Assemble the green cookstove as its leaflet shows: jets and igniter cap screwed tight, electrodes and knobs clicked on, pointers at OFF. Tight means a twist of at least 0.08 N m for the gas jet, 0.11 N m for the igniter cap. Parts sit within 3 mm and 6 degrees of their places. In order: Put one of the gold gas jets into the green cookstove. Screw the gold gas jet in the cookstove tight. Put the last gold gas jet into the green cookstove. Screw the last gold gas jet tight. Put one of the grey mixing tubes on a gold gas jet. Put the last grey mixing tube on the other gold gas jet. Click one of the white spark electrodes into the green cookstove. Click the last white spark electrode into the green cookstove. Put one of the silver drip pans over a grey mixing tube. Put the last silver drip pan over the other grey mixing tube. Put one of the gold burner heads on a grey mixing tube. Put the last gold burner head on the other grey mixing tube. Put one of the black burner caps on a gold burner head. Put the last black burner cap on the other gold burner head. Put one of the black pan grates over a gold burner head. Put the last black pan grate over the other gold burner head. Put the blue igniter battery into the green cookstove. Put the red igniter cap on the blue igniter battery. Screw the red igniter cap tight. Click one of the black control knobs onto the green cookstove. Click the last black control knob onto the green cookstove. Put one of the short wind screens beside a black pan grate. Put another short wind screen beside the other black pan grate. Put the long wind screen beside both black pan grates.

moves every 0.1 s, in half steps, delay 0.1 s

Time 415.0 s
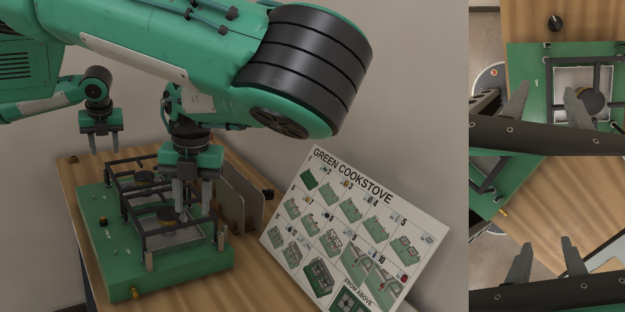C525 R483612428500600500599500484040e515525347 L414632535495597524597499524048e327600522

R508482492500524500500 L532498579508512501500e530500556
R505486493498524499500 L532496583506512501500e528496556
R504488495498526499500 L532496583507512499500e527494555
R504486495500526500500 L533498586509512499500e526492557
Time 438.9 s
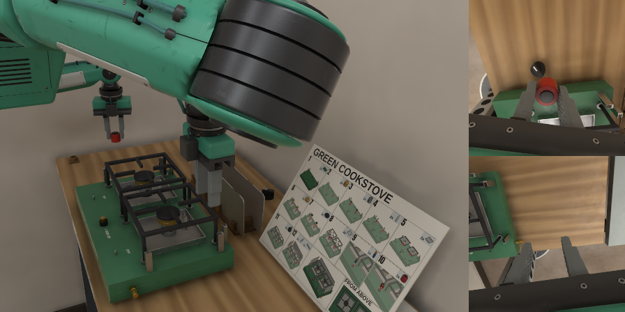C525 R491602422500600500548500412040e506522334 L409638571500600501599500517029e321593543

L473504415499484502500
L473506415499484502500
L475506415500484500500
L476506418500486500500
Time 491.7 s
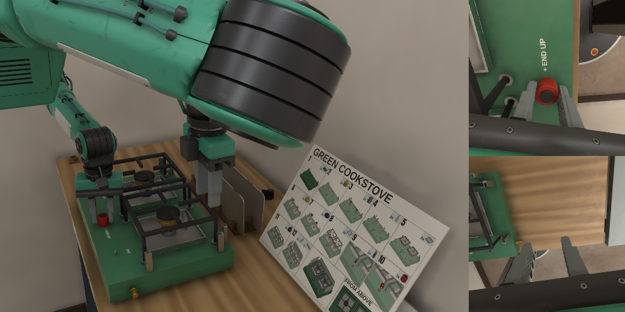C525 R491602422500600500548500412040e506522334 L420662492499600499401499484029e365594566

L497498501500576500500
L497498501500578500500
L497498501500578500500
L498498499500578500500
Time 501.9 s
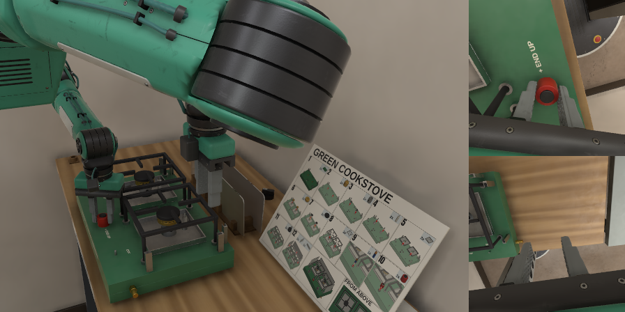C525 R491602422500600500548500412040e506522334 L420662492498600499401498510029e371592569

L498498499500562500500
L498498499498560499500
L498498499500560500500
L497498501500560500500
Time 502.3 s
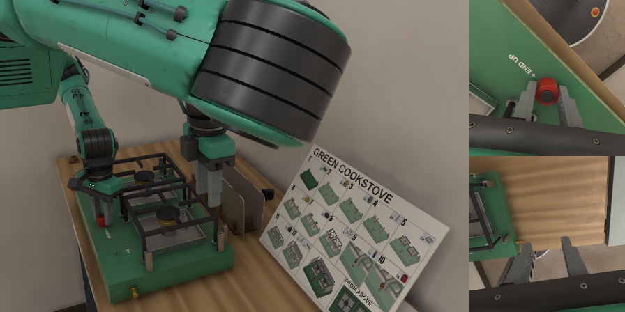C525 R491602422500600500548500412040e506522334 L420662492498600500416499554029e379588573

L497498501500558500500
L498498499500560500500
L497498501500554500500
L497498501500530500500
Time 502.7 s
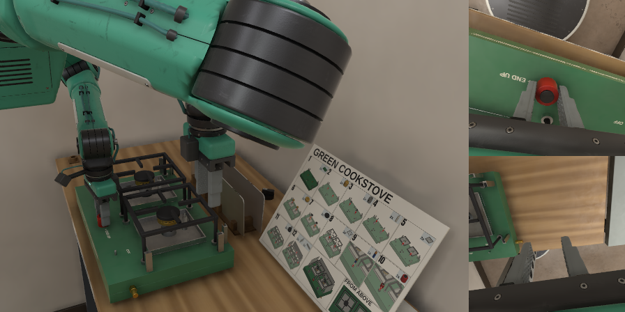C525 R491602422500600500548500412040e506522334 L420662492498600501450498586029e387585575

L497498501500510500500
hold
hold
L497498501500500500516e492504499
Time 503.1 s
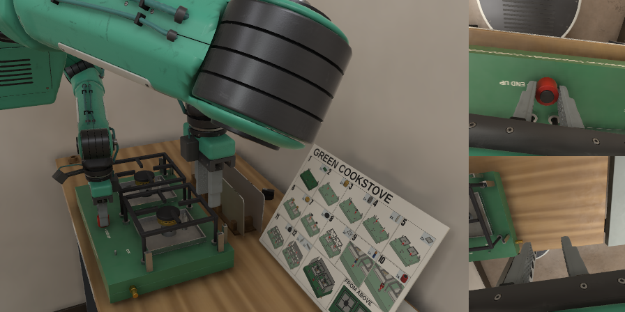C525 R491602422500600500548500412040e506522334 L420662492498600501462499593029e390583576

Le492504499
hold
L498500499
hold
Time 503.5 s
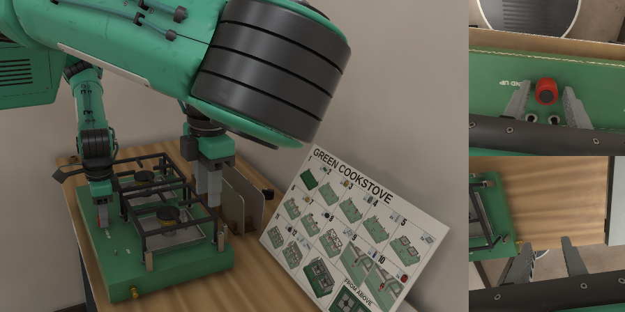C525 R491602422500600500548500412040e506522334 L420662492498600501462499593045e389584575

hold
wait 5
L497500501500500500493
hold
L497498501500500500493
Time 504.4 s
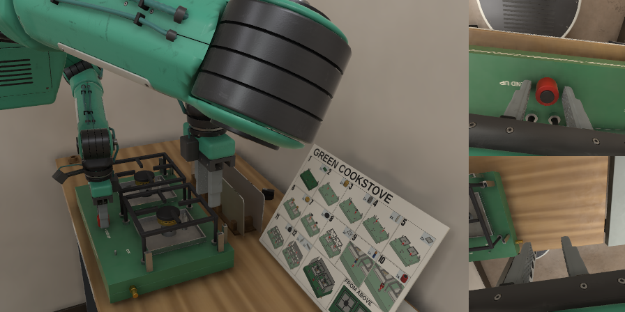C525 R491602422500600500548500412040e506522334 L420662492498600501462498593038e389584575

hold
L498498499500500500493
hold
hold
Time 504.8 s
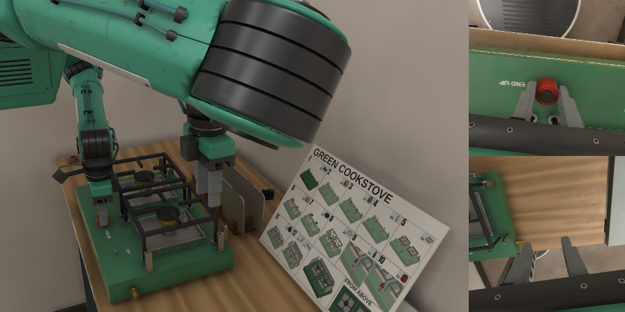C525 R491602422500600500548500412040e506522334 L420662492498600501462498593029e389584575

hold
L497500501500500500493
L497500501500500500504
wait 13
L497500501500502500500
L498500499500514500500
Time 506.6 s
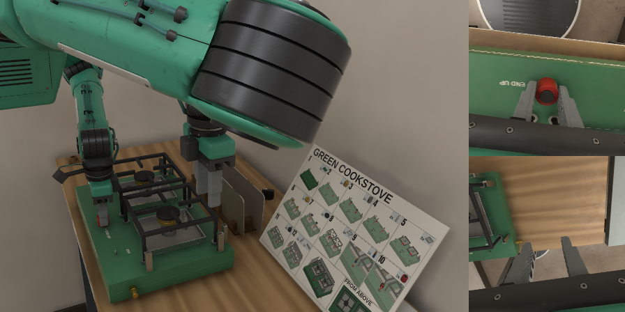C525 R491602422500600500548500412040e506522334 L420662492498600501462499593029e389584575

L498500499500526500500
L498500499498530499500
L497500501498530499500
L497498501500530500500
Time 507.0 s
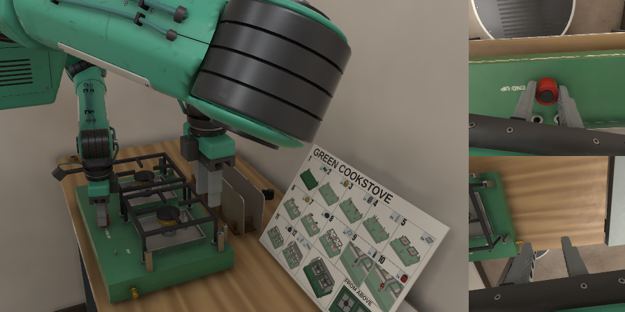C525 R491602422500600500548500412040e506522334 L420662492498600500480499598029e392582576

L497498501500530500500
L497498501500530500500
L497498501500530500500
L497498501500528500500
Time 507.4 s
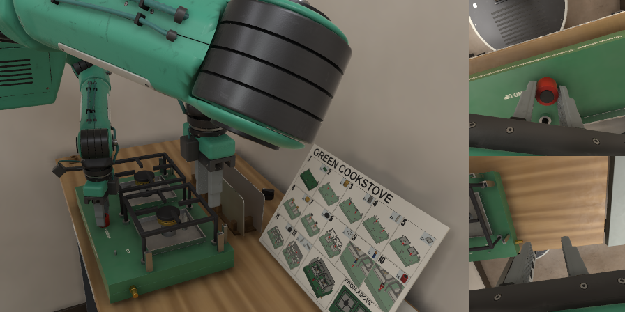C525 R491602422500600500548500412040e506522334 L420662492498600501503499600029e396580577

L497498501500520500500
L498498499500514500500
L498498499500512500500
L498498499500512500500
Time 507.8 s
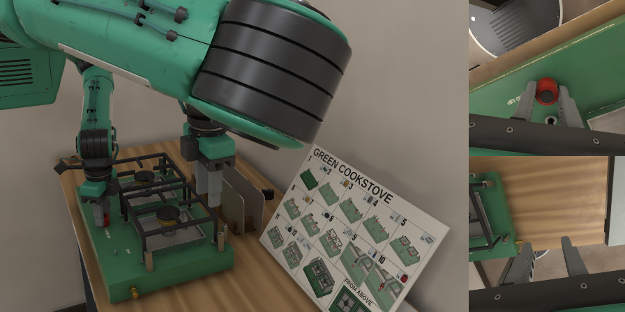C525 R491602422500600500548500412040e506522334 L420662492498600501517499599029e399579577

L498498499500510500500
L498498499500496500500
hold
hold
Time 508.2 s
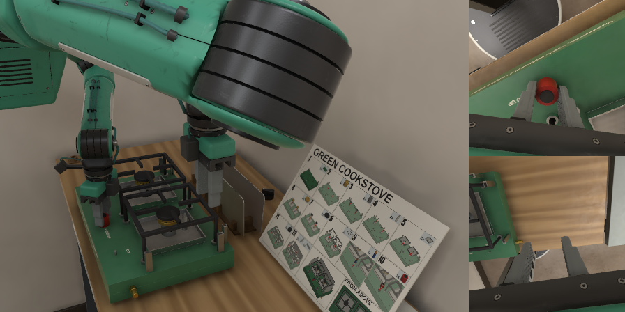C525 R491602422500600500548500412040e506522334 L420662492498600501519499598029e400578577

hold
hold
L498498499500500500516
hold
L497500501
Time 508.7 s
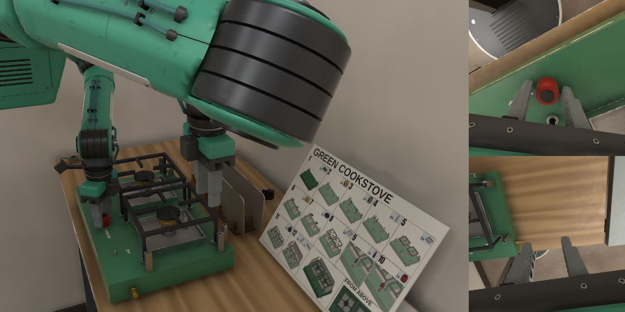C525 R491602422500600500548500412040e506522334 L420662492498600501519499598045e400578577

hold
hold
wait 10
L497498501500498500500
hold
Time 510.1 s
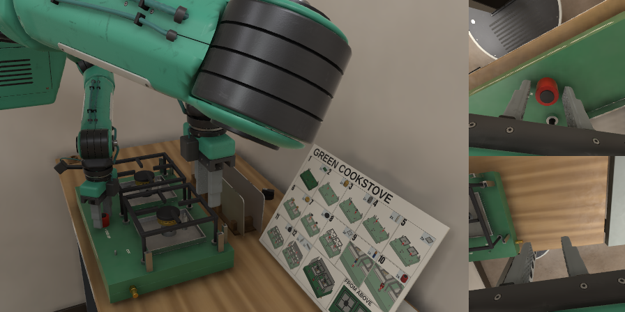C525 R491602422500600500548500412040e506522334 L420662492498600501519499598045e400578577

L498500499500498500500
L498500499
hold
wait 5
L497498501501500498493
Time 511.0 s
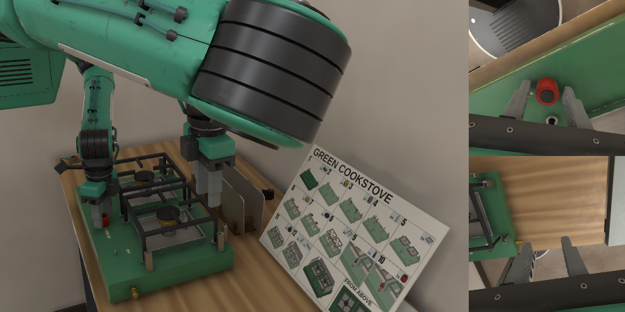C525 R491602422500600500548500412040e506522334 L420662492498600501518499598045e400578577

hold
L497500501500500500493
L497500501500500500493
hold
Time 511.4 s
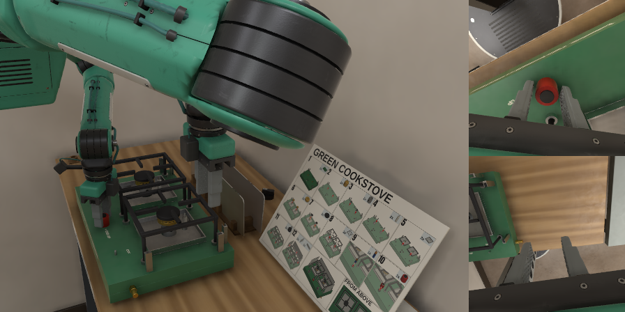C525 R491602422500600500548500412040e506522334 L420662492498600501518499598031e400578577

L498498499500500500493
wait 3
L497500501500500500493
L497500501500500500504
hold
hold
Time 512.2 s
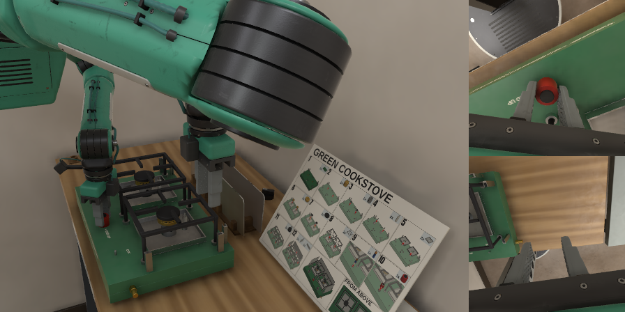C525 R491602422500600500548500412040e506522334 L420662492498600501518499598029e400578577

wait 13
L497500501500504500500
L497500501500512500500
L498498499500520500500
L497498501500520500500
L497500501500492500500
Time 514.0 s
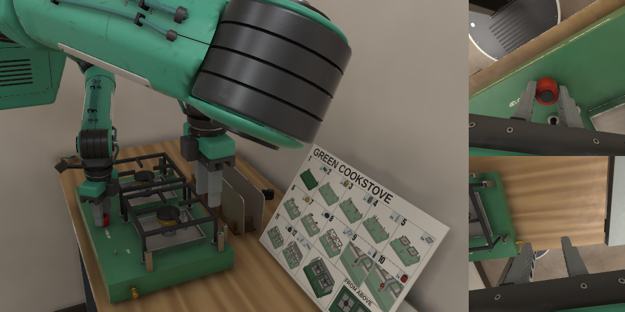C525 R491602422500600500548500412040e506522334 L420662492498600501525499597029e401578577

hold
hold
hold
hold
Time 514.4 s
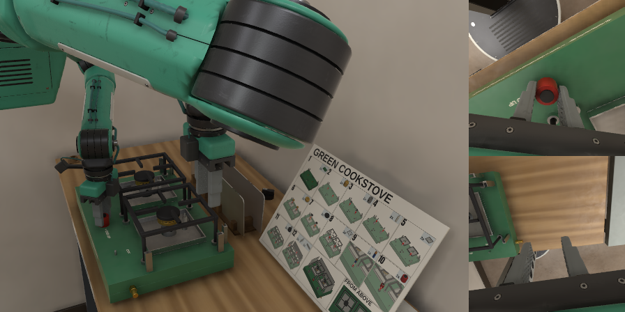C525 R491602422500600500548500412040e506522334 L420662492498600501522499597029e401578577

L497500501500500500516
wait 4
L498498499
hold
hold
hold
